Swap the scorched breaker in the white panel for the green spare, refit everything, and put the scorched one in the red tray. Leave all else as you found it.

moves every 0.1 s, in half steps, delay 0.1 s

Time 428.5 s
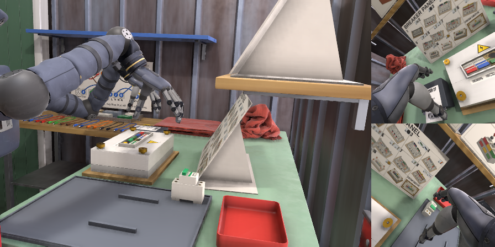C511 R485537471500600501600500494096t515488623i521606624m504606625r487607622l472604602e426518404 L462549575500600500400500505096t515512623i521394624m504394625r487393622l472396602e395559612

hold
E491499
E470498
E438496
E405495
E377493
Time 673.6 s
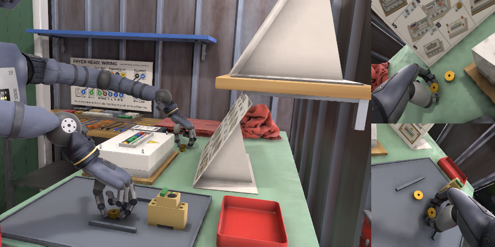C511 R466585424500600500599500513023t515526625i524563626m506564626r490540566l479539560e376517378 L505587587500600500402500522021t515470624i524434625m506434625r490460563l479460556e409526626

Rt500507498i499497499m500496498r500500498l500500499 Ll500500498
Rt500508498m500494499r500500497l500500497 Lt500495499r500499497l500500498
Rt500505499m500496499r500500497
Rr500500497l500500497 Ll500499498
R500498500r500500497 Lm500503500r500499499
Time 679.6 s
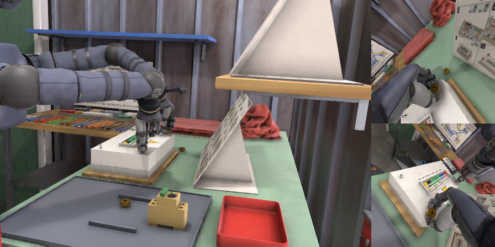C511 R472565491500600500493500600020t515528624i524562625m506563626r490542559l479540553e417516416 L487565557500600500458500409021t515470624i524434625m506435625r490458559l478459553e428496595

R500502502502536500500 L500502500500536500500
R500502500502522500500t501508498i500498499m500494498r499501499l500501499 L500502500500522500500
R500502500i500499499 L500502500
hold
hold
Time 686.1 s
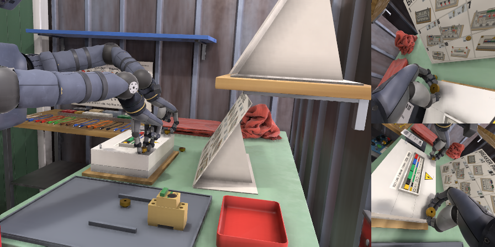C511 R473566490500600500564500577018t513529624i524563625m506563624r490541557l479540552e412515407 L488566557500600500407500464019t515470624i523436625m506437624r490459557l479459552e419496613

R498498504500582500500 L500500500500582500500e463508550
R498498504500584500500r499501499l500501499 L500500500500584498500r499499499
R498498506500580500500 L500498500498580498500e470500534
R500498506500576498500 L500498502498574500500
R500498506498572498500 L500498500498572500500r500498499
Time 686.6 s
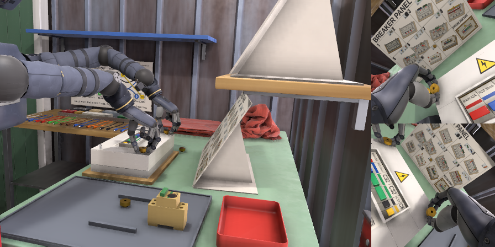C511 R473566490500600501599500514018t513530624i524563625m506563624r490542556l478542551e415511412 L488566557500600500407499535019t515470624i523436625m506437624r490458556l478458551e411498623

R500498506498572500500 L500500500498572500500
R500498506498572500500t507513496i499493498m499496498r500501500 L500498500500570498500e502546508
R502498504500572500500 L500498500500572498500e510568501
R502498504500580500500 L500498500500580500500e519580489
R502498504498588500500e527500583 L500500500500590500500
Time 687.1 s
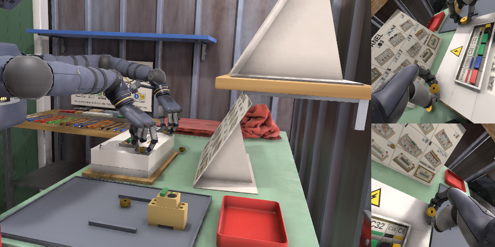C511 R473566490500600501586501449018t514530624i524564625m505563624r490543556l478542551e422512427 L488566557500600501449499586019t515470624i523436625m506437624r490457556l478458551e412512623

R502500506498596500500e523480591 L500500500498598500500
R502498504498600500500e518454599 L500500500498602500500
R502498504498602500500e510440604 L500500500500604500500t499486496i500506499m499505499
R504498502498600500500t505511497i499494498e506466596 L500500500502600500500t499488497i500505499m500504499
R504496502500558500500t502504499i499497499m500498499 L500498498502558502500t500495499i500502500m500502500
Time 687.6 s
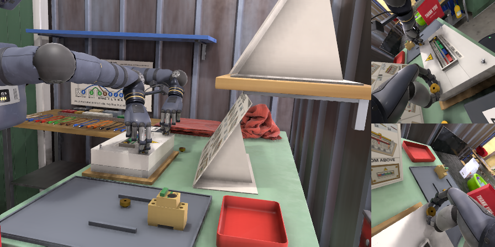C511 R473566491500600500514500401018t515530623i524564625m505563624r490543556l478542551e425503451 L488566558501600499535500594019t515469624i524435625m506436625r490457556l478458551e426517605

R504498502500502500500t500499500i500500499m500501500e497478512 L500500498502502502500t500501500i499500499m501500499
R502498500500448500500t500498500i500501500m500501500e492462472 L498500500502448502500t500502500i499498500m500498500
R502498500500412500500t500497500i500502500m500503500 L498500500502412500500t500503500i499496500m500496500
R500498500498396500500t500496500i500503500m500504500 L498500500502396500500t500503500i500495500m500495500
R500498498498394500500i500503500 L498500498500394500500t501505500i500496500m500495500r500502504l500501501e442480578
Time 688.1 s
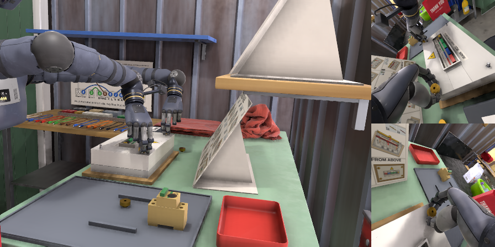C511 R473566491500600500557500418025t514527623i524567625m505567624r490543556l478542551e423497442 L488566557500600501490499599027t515474624i523432625m506433625r490457556l478458551e419517616

R500498498500402500500 L498500498500402500500t500504500r500501503l501502505
R500498498500416500500t500498501i500502501m501501501r500498503l500498504 L498500500500414500500m500498501r500502507l500501504e466464536
R500500498500424500500t501497501m501502501r500497504l500499503 L498500500500422500500i500499501m500499501r500500504l500501503
R500500498500426500500r500498506l501498506 L500500500500424498500r500500504l500500502
R500500498502424500500i500501500m500502501l501500503 L500500500500424498500r500500502e496470500
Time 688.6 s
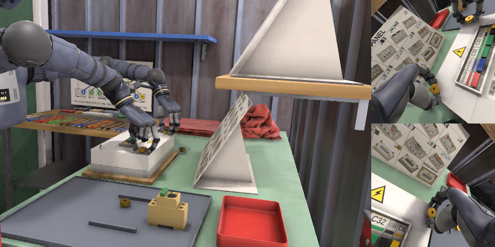C511 R473565491500600499600500490032t515523624i524570626m506570625r490540561l478540556e418495423 L488566557500600500418500557034t515478624i523429626m506429626r490459563l478460556e410508625

R500500498502424500500l500500503 L498500498500424500500r500500502l500500502
R500500498500424500500r500500502l500500502 L498500500500422500500r500500502e513476483
R500500500500422500500r500500502 L500500500500418500500r500500502l500500502
R502502500500422500500r500500502 L502498502500418500500r500501501
R504502498502424500500r500500502l501500501 L502500500500424500500r500501501l501500501e534488458
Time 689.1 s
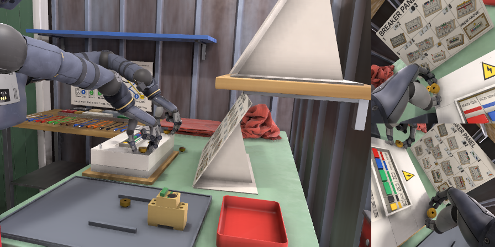C511 R473566491500600499585500552034t515523624i524571625m506571625r490540564l478540558e412499410 L488565557500600500400500496034t515478624i523429626m506429626r490459566l478460559e414503620

R504500498502428500500 L502500500500428500500
R502500498500430500500e501552490 L500500500502426502500l501501501
R500498500500426500500l500499501e512582503 L498502500502422502500
R500500500500420500500e517598517 L500502498500420502500e524500463
R500502498500414500500e524584539 L500502498500416502500e538502432
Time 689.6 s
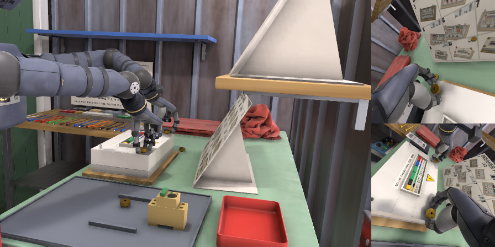C511 R473565491500600500533500594034t515523624i524571625m506571626r490540566l479539560e413515409 L488565557501600499426500433034t515478624i523429626m506429626r490460566l479461560e424502607

R500504498498406500500 L500502498502406502500
R500502498498396500500t500505500i500495500m500495500 L500500498502398502500t500495500i500506500m500506500e539508412
R500500500498392500500 L498502498500392502500e531492408
R500498502500406500500t500505500i500495500m500494500 L500500500500406502500t500495500i500506500m500506500e521486419
R500498504500448500500t500505500i500494500m500494500 L500498500502448500500t500495500i500505500m500505500
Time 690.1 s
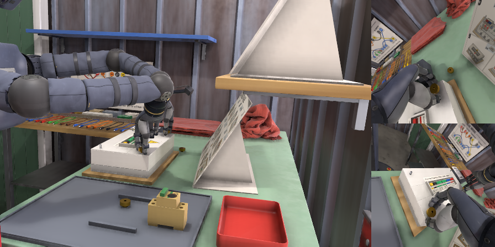C511 R473566491500600501448499585025t515527625i524567625m506566626r490540566l479539560e423521431 L488566557500600500505500400024t515473624i523435626m506435626r490460566l479461560e432501586

R500498502498484500500t500501500i500499500m500499500 Lt500496500
Rt500506498i499498499m500499498r500500499l500500499 Lt500499499i500502499m500502499
Rt500511496i499496498m500497497r500500497l501500497 Lt500493498i500504498m499504498r500500499l500500499
Rt501516495i499494498m500494497 Lt500487496i499507497m499507496r500500497l500500497
R498498502498502498500r500500497l501501497 L498498500498502500500t501485496i499508498m499508497l501500497
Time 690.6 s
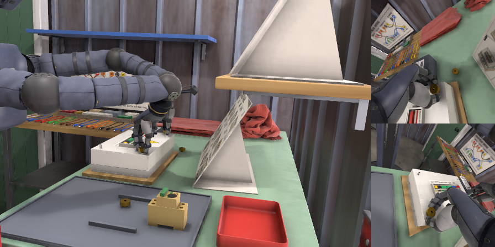C511 R473566491499600501442499581020t516529624i523564625m506563624r490540563l479539557e424521434 L488566557500600501512501401019t515471624i524437625m506436625r490460565l479461559e433501584

R498498502498532498500i499494499r500500497l501501497 L498498500498534500500m500508497r500500497
R500498502500574498500m500495499 L498498500500574500500r500500497l501499497e483476549
R498498500502598500500m500496499r500500497l500500498 L498498500500596500500t500486496
R498498500502602500500i499494498r500501497l500500498e458492408 L498498500500600500500r500500497e468476574
R500498502502596500500 L498498502498596500500r500500497l500500498
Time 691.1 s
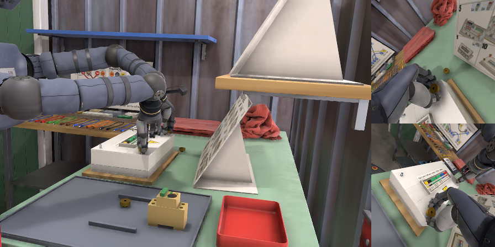C511 R473566490500600499501501600019t515529624i524563625m506563624r490540559l479540554e417521416 L488566557500600500452500412018t516470624i524438625m506437625r490460561l479460555e428497597

R498498502502590498500t502512497i499495498r500501498l500501498 L498498502498590500500
R498498502502586500500t502514497r500501498 L498498502500586500500t499486496r500499497l500500498e462496568
R498498502500582500500t502514496 L500498502500582498500
R498498502500580500500t503515496r500501499l500501499 L500498502498580498500
R500498502500582500500m500495498r500501499e502484504 L498498502498582500500r499499499l500499499e459508557
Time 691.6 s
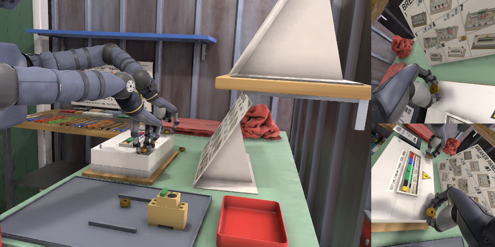C511 R473566490500600500571500571019t513529624i524563625m506563624r490542557l478541552e412513407 L488566557500600501404500472018t516470624i524438625m506437625r490459557l479460552e418497614

R500498502500584500500 L500498502498584500500
R500498502500582500500 L500498502498582500500e468506538
R500498504500578500500t505514496r499501499 L500498502498576500500t499486496r500499499l500499499
R500498504498574500500 L500498502498572500500
R500498502498572500500e529492552 L500498502498570500500e493512510
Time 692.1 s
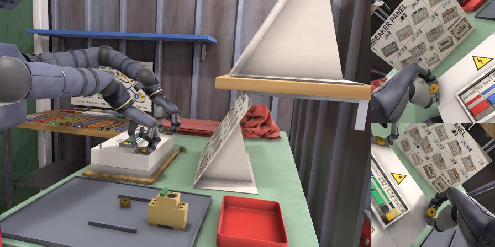C511 R473566490500600501600500507019t514530624i524563625m506563624r490543556l478542551e416512414 L488566557499600501410499543018t516470624i524438625m506436625r490458556l478459551e411499623

R500498502498570500500 L500498502498568498500e497530510
R500498502498570500500 L500498502498568498500e504560508
R500498504498576500500 L502498502500574500500e514578497
R502498504498586500500t505513496i499494498 L502498502500584500500e529572478
R502500502500592502500e525496585 L502500502500594500500
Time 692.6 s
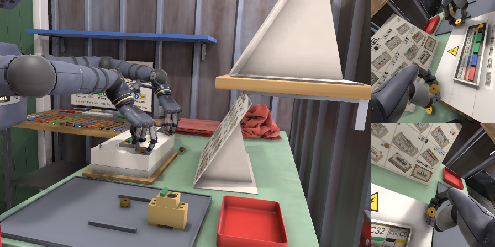C511 R473566490501600501581500442019t514530624i524563625m506564624r490543556l478542551e423512430 L488566557500600501456499590018t516471624i524438625m506437625r490458556l478458551e413514622

R500500502500598502500e519466591 L502500502500600500500
R500500502498602502500e514446601 L502498500500602500500
R502498502498604502500e508454602 L502500500500602500500
R502498502498584502500t503508498i499496499m500496499 L502498500500582500500t499491498i499504499m500505499
R502498502500530500500t500501500i500499500m500499500e500484534 L502498498500530500500t500499500i500501500m500501500
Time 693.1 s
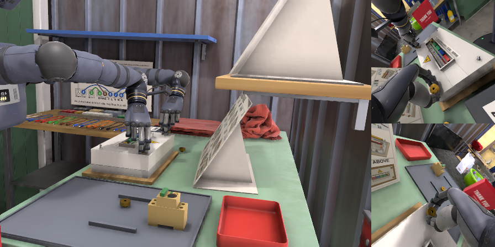C511 R473566491500600500509500400019t515530624i524564625m506564625r490543556l478542551e425504452 L488566557500600499540501592018t516471624i524438625m506436626r490458556l478458551e427517603

R500498500500474500500t500498500i500501500m500501500 L502500498502474500500t500501500i500499500m500499500
R500498500500428500500t500497500i500502500m500502500e489458455 L500500500504428500500t499502500i500497500m500497500
R500500500498402502500t500496500i500504500m500503500 L500500500504402502500t500503500i500496500m500496500
R500498500498394502500t500496500i500504500m500503500e483480417 L500500502500394500500t500506500i500492500m500494500r500501502l500501501e439484586
R498498498500398502500t500496500m500503500r500499501l500500501 L500498500500396498500t500504500i500493500r500503503e444466567
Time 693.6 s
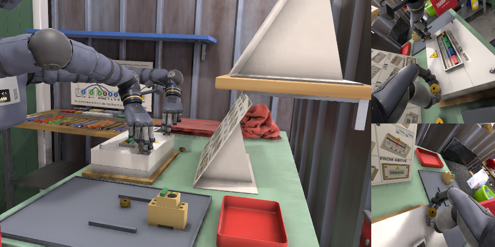C511 R473566491500600500565500424027t515526624i524568625m506568625r490543556l478542551e423496440 L488566557500600501480499598028t516475625i524433626m506432626r490458556l478459551e417516618

R498498498500410500500i500502500m500503500r500498504l501498503 L498498498500408500500i500495500m500496500r500501506l500501504
R500500498500420500500i500502500l501498505 L498500498500418500500i500499500r500501504l501501503
R500502498500426500500t500498500r500499507l500499503 L500502500500424500500r500500503l501501506
R500500500500426500500l500500502e474502437 L500500500500424498500r500500502e490466507
R500500500502426500500t500499501r500500504l500500502 L498500500500424500500r500500502l500500503e500464496
